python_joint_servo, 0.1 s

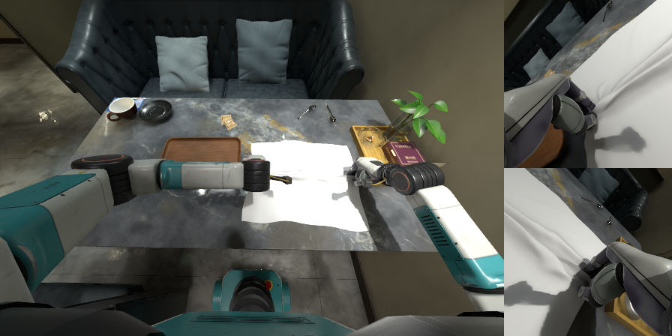R joints -13 41 5 112 34 -57 11, 417 -368 17, 0 0 -100, 100 2 0, 20, tips 15 30 122, 24 65 123, 6 65 123, -8 32 78, -18 32 70. L joints 51 24 -91 109 10 -86 91, 422 -19 14, 0 0 -100, -100 -2 0, 0, tips 16 -38 121, 24 -52 120, 6 -51 122, -8 -30 76, -18 -31 68. Torso joints 409. Camera 114 1 563, 53 1 -85, 2 -100 0
right.servo_j([-0.222, 0.719, 0.086, 1.952, 0.596, -0.997, 0.196])
right.gripper.move(0.020)
right.move_thumb(0.015, 0.030, 0.122)
right.move_index(0.024, 0.065, 0.123)
right.move_middle(0.006, 0.065, 0.123)
right.move_ring(-0.008, 0.032, 0.078)
right.move_little(-0.018, 0.032, 0.070)
left.servo_j([0.893, 0.419, -1.587, 1.908, 0.181, -1.498, 1.588])
left.gripper.move(0.000)
left.move_thumb(0.016, -0.038, 0.121)
left.move_index(0.024, -0.052, 0.120)
left.move_middle(0.006, -0.051, 0.122)
left.move_ring(-0.008, -0.030, 0.076)
left.move_little(-0.018, -0.031, 0.068)
torso.move(0.409)

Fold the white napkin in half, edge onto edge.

right.servo_j([-0.224, 0.716, 0.083, 1.943, 0.595, -0.988, 0.192])
right.gripper.move(0.022)
right.move_thumb(0.015, 0.029, 0.122)
right.move_index(0.024, 0.066, 0.123)
right.move_middle(0.006, 0.066, 0.123)
right.move_ring(-0.008, 0.032, 0.077)
left.servo_j([0.886, 0.418, -1.593, 1.898, 0.177, -1.490, 1.590])
left.move_thumb(0.015, -0.038, 0.121)
left.move_index(0.023, -0.050, 0.120)
left.move_ring(-0.009, -0.031, 0.076)
left.move_little(-0.018, -0.032, 0.068)
